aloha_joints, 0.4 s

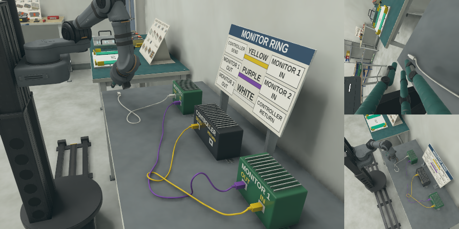R joints -15 69 53 118 3 75 8, 361 18 91, -13 81 -57, 94 -9 -34, 28. Torso joints 780. Base. Camera 269 -1282 560, 25 86 -45, 96 -28 0
[-0.258, 1.211, 0.924, 2.056, 0.053, 1.314, 0.132, 0.22, 0.780, 0.000, 0.000, 0.000]

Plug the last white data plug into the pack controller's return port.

[-0.218, 1.074, 1.116, 1.929, -0.012, 1.380, 0.168, 0.22, 0.780, 0.000, 0.000, 0.000]
